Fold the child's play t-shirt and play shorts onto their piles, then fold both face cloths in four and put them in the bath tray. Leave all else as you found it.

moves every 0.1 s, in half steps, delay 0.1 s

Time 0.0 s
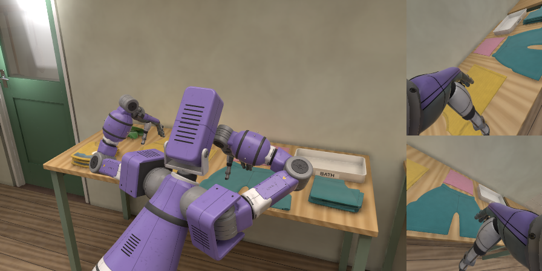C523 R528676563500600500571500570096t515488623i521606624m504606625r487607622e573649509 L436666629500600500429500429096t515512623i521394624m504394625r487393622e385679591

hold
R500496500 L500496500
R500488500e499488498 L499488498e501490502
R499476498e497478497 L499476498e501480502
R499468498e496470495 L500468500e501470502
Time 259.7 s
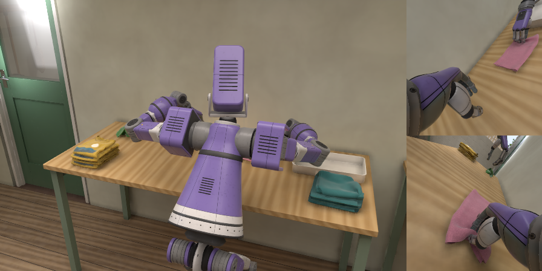C523 R586716673498600504411496545005t516539623i521559625m504559624r487556622e619671591 L487683700500600499425499433034t515478625i521429625m504429625r487428622e416658638

Rm500496499r500499500
Rt501515495
Rm500496499r500499500
R499498498498500501500t501515494i500490496r500499500
R496488498500500503500t501516494i499489496m500495498
R494478500r500499500
R494472502i499489496r500499500
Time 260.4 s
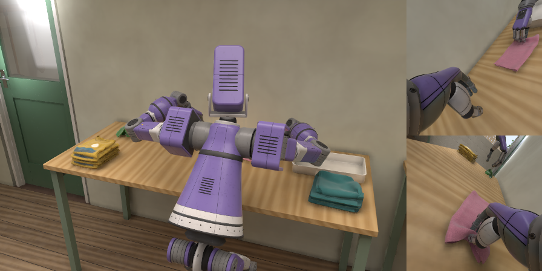C523 R586714673496600504411495545003t517540623i521559625m504557624r487555622e619670591 L487683700500600499425499433034t515478625i521429625m504429625r487428622e416658638

R494468502m501496499e505482503
R493468504e505480503
R493474504
R491478502i500488496r500499500
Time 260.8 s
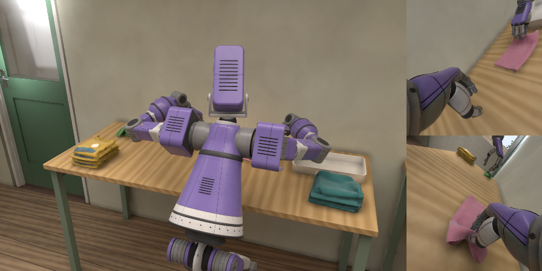C523 R584707674496600504411495545003t517540623i521559625m504557624r487554622e620667592 L487683700500600499425499433034t515478625i521429625m504429625r487428622e416658638

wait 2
R500500500
Rt500516494
R500498500
R497492503
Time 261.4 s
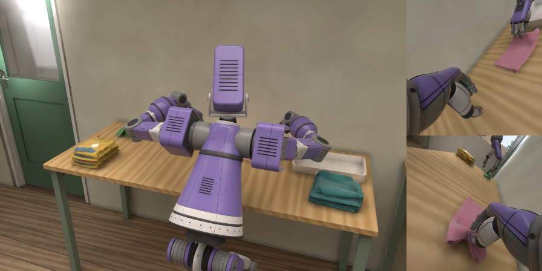C523 R583705674496600504411495545003t517540623i521559625m504557624r487553622e620666593 L487683700500600499425499433034t515478625i521429625m504429625r487428622e416658638

R494484505r500499500
R490478506499500498500m500495499
R487478506499500496500m500495498
R484480509499500496500
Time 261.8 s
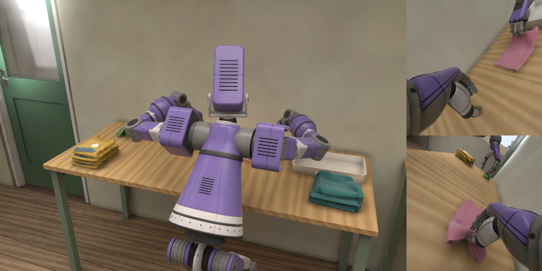C523 R582702675497600504411495545003t517540623i522559625m504557625r487553622e619665594 L487683700500600499425499433034t515478625i521429625m504429625r487428622e416658638

R484480512499500496500i499487496
R482484510498500494500
R479486510495500494500t500517493
R475486514496500493500m500495498r500499500
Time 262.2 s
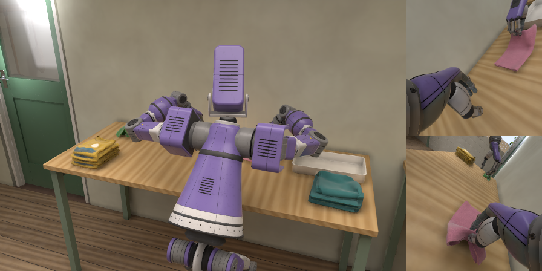C523 R579698677501600502411499545003t517539624i522558626m504556624r487552622e617662598 L487683700500600499425499433034t515478625i521429625m504429625r487428622e416658638

R471490515498500491500
R466492516498500491500
R465494517497500490500
R462496520497500490500t500518493i499487495
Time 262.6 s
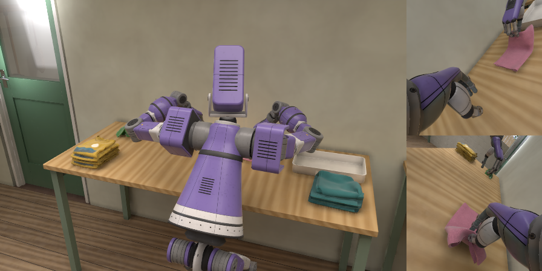C523 R572696680507600500411506545002t517539624i522558626m504556624r487552622e613659603 L487683700500600499425499433034t515478625i521429625m504429625r487428622e416658638

R461500523498500489500
R463504521497500487500
R463506519497500487500
R466510516497502490500e467484526
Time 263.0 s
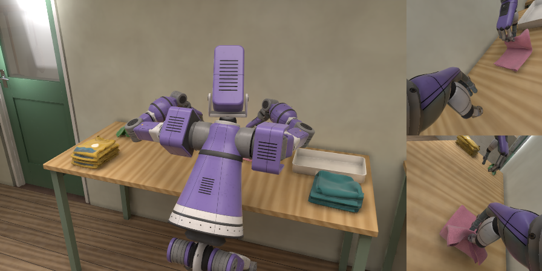C523 R564695684515599497412515544002t517539624i522558626m504555624r487552622e605656610 L487683700500600499425499433034t515478625i521429625m504429625r487428622e416658638

R468512517497502490500
R469514516497502490500
R471514515498500491500
R475516514498500491500
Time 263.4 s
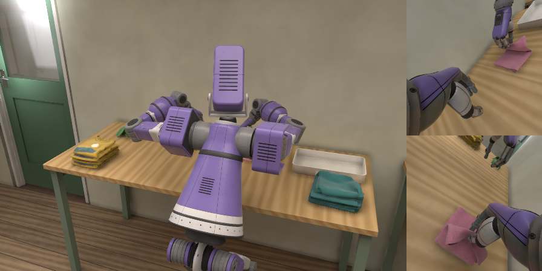C523 R557698688523597494414524545002t517539624i522557626m504555624r487552622e597653616 L487683700500600499425499433034t515478625i521429625m504429625r487428622e416658638

R478518511496500493500
R479520510498500494500
R481522509498500494500
R484522506498500494500
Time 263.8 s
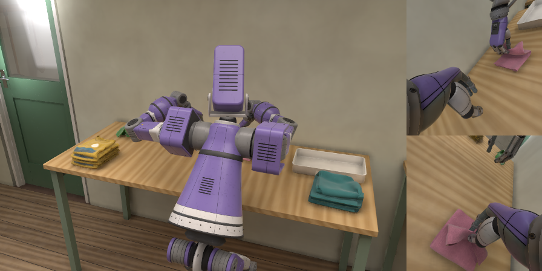C523 R552702690529595491415529544002t517539624i522557625m504555624r487552622e589653619 L487683700500600499425499433034t515478625i521429625m504429625r487428622e416658638

R488522505499500496500
R491520505499500496500
R491516505e484494509
R495510504499500498500
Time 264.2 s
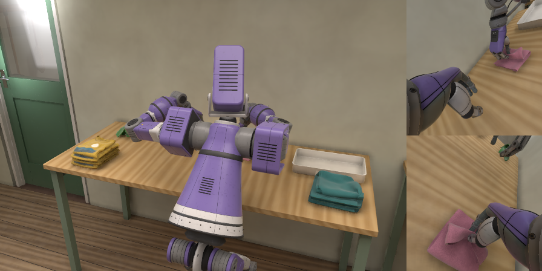C523 R550707692532594490416533544002t517539624i522557625m504555624r487552622e584654621 L487683700500600499425499433034t515478625i521429625m504429625r487428622e416658638

hold
hold
R496506501503500503500
R493512504504500507500
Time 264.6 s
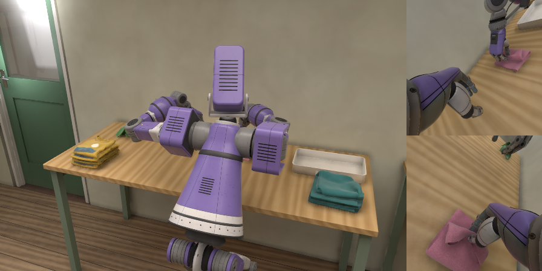C523 R549708692533594489417534544002t517539624i522557625m504555624r487552622e582653622 L487683700500600499425499433034t515478625i521429625m504429625r487428622e416658638

R495512504506500513500t499513495i499492497m501498499r500502500
R497508503510500518500t498503499i499497499m500501501r500505500
R497508503511500519500t498491500i499507500m500509501r501508499
R494506505511500522500t498495501i500502500m500504501r500507500
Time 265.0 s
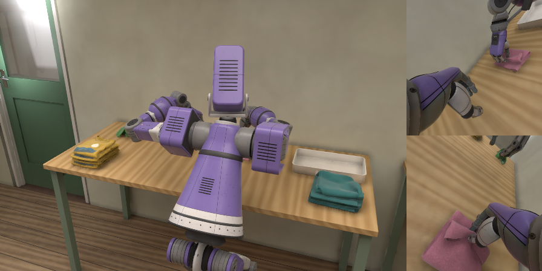C523 R548710693524597494414524545003t517539624i521558626m504556625r487553622e586657620 L487683700500600499425500433034t515478625i521429625m504429625r487428622e416658638

R490504506510500521500t498490500i500507499m500508500r500510500
R487502509511500519500t499486500i500510500m500510500r500511500
R476504512509500516500t499484499i500511500m500511500r500511500
R469504516506500513500t499486499i500507500m500507500r500508500
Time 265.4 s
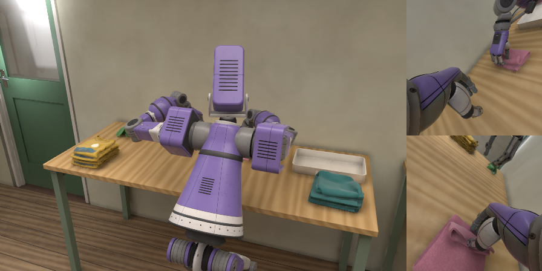C523 R545711695509600502412507546023t515528624i521565625m504566625r488565622e590662617 L487683700500600499425499433034t515478625i521429625m504429625r487428622e416658638

R463500519504500507500
R459498520
R462492520504500499500t501500500e469480516
R463484519507500496500t501505501e478472514
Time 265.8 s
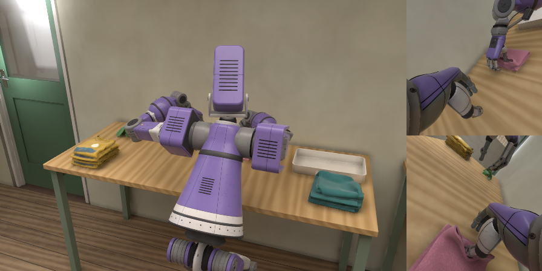C523 R537711699502600505411500546043t514514623i521572625m504572625r488573622e584663619 L487683700500600499425499433034t515478625i521429625m504429625r487428622e416658638

R469474516507500496500t501507501e482468513
R475466514e486464512
R487460509502500499500e494464508
R493458504e500466506
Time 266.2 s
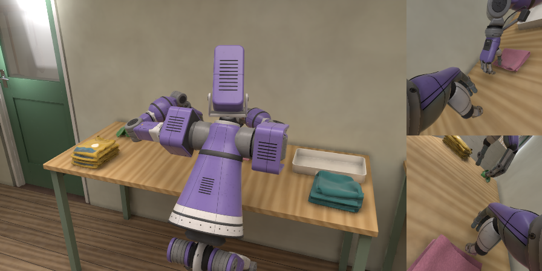C523 R530706702504599509411500546037t515520624i521572625m504573625r488573622e579656622 L487683700500600499425499433034t515478625i521429625m504429625r487428622e416658638

R497474500e504476502
hold
hold
hold
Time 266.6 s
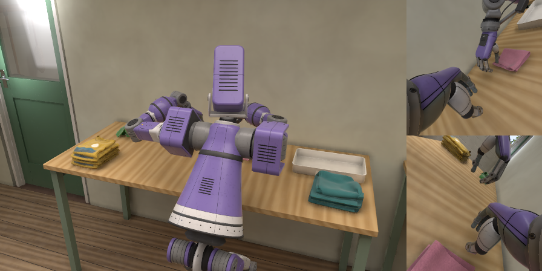C523 R529700703505599509411500546036t515521624i521572625m504573625r488573622e579651623 L487683700500600499425499433034t515478625i521429625m504429625r487428622e416658638

R507490496498506501500
R515480490497512503500
R518474484497516503500
R520472480497520503500
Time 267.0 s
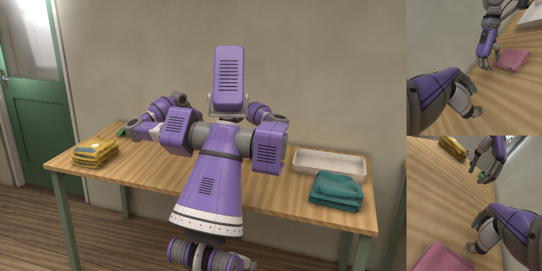C523 R531698702504600508413500550036t515521624i521572625m504573625r488573622e583650622 L487683700500600499425500433034t515478625i521429625m504429625r487428622e416658638

R522476476495522504500
R525478473495524504500
R526480472495524504500
R526482469495524504500
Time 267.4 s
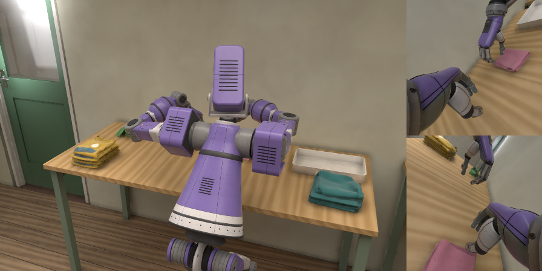C523 R535693697503600505423499564036t515521624i521572625m504573625r488573622e593647618 L487683700500600499425500433034t515478625i521429625m504429625r487428622e416658638

R524486469495522504500
R522490470495520504500
R520494475497518503500
R514496480497514503500e521486487
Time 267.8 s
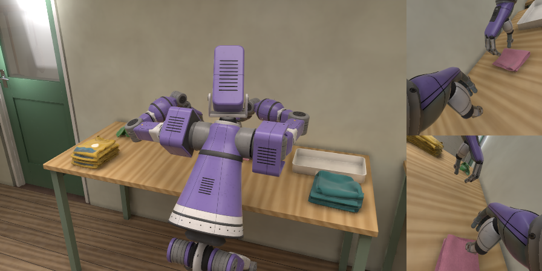C523 R541690690501600502435499576036t515521624i521572625m504573625r488573622e603644613 L487683700500600499425500433034t515478625i521429625m504429625r487428622e416658638

R508498488498508501500
hold
R500502500
hold
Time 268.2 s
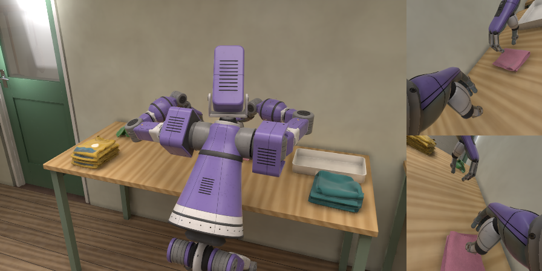C523 R543689687500600501441499580036t515521624i521572625m504573625r488573622e606642611 L487683700500600499425499433034t515478625i521429625m504429625r487428622e416658638

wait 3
B500502500
B500505500
B500508500
B500510500
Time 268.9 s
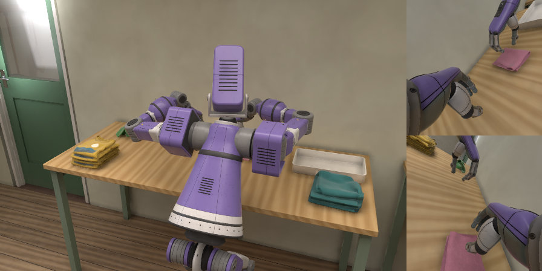C523 R542689687500600501440499580036t515521624i521572625m504573625r488573622e605642612 L486683700500600499425499433034t515478625i521429625m504429625r487428622e416658638

B500512500
B500515500
B500517500
B500519501
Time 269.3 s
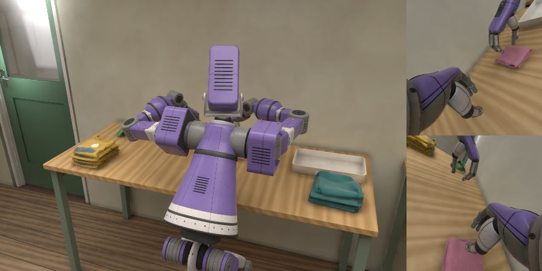C523 R537689690500600501440499580036t515521624i521572625m504573625r488573622e600642614 L481683702500600499425499433034t515478625i521429625m504429625r487428622e411658640

B500522501
B500524500
B499526500
B499528500
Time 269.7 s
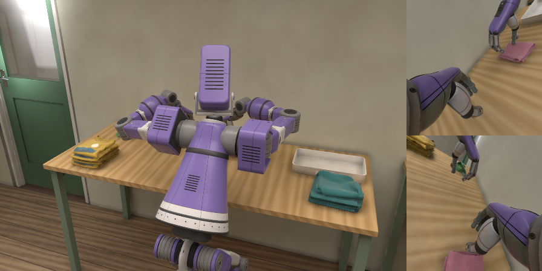C523 R528689693500600501440499580036t515521624i521572625m504573625r488573622e592642618 L472683706500600499425499433034t515478625i521429625m504429625r487428622e402658644

B500529501
B500531501
B500532500
B500533500
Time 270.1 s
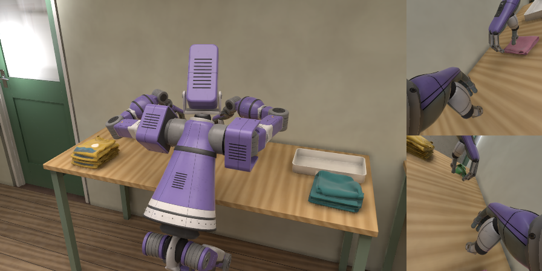C523 R516689698500600501440499580036t515521624i521572625m504573625r488573622e579642623 L460683711500600499426499433034t515478625i521429625m504429625r487428622e389658649

B500535500
B500536501
B500537501
B500538500
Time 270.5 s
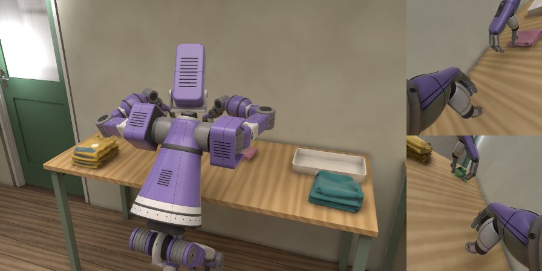C523 R501689705500600501440499580036t515521624i521572625m504573625r488573622e565642629 L445683717500600499426499433034t515478625i521429625m504429625r487428622e375658655

B500539500
B500539501
B500539501
B499540500
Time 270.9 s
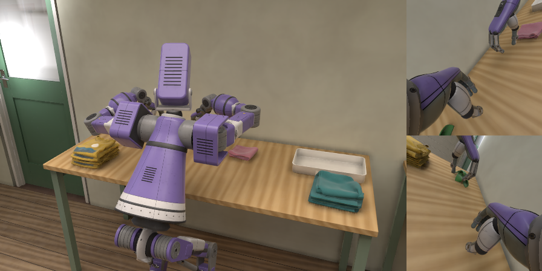C523 R485689711500600501440499580036t515521624i521572625m504573625r488573622e549642636 L429683724500600499426499433034t515478625i521429625m504429625r487428622e359658661

B499539500
B500539501
B500538501
B500538500
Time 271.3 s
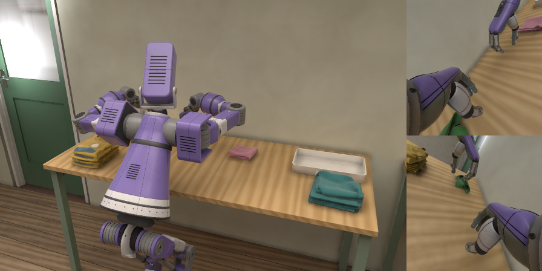C523 R469689718500600501440499580036t515521624i521572625m504573625r488573622e533642642 L413683730500600499426500433034t515478625i521429625m504429625r487428622e343658668

B500538500
B500537501
B500536501
B500534500
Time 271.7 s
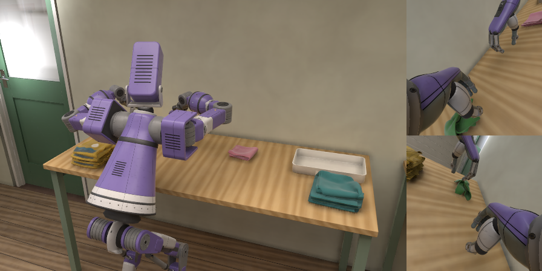C523 R453689725500600501440499580036t515521624i521572625m504573625r488573622e518642649 L397683737500600499426499433034t515478625i521429625m504429625r487428622e327658674

B500534500
B500532500
B500530501
B500528501
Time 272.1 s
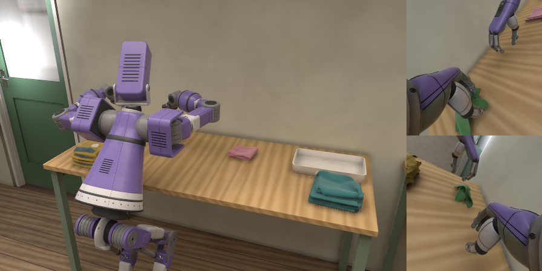C523 R439689730500600501440499580036t515521624i521572625m504573625r488573622e504642655 L383683743500600499426500433034t515478625i521429625m504429625r487428622e314658680

B499526500
B499525500
B500523500
B500520500
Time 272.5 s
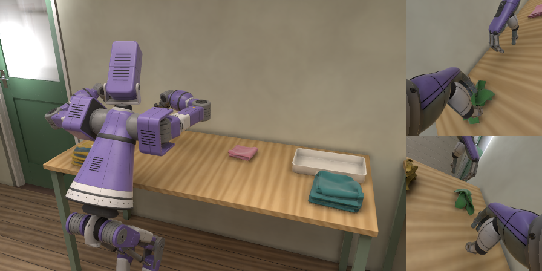C523 R428689735500600501440499580036t515521624i521572625m504573625r488573622e493642659 L372683747500600499426499433034t515478625i521429625m504429625r487428622e303658684

B500518500
B500516501
B500513501
B500510500
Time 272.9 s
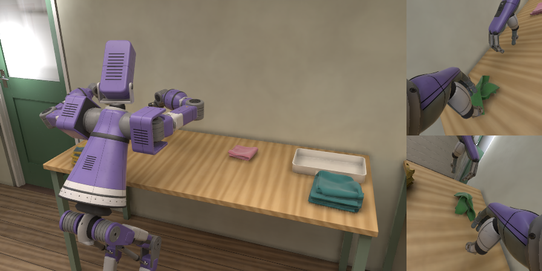C523 R421689738500600501439499580036t515521624i521572625m504573625r488573622e485642663 L365683750500600499426499433034t515478625i521429625m504429625r487428622e295658687

B500508500
B500506500
B500504500
hold
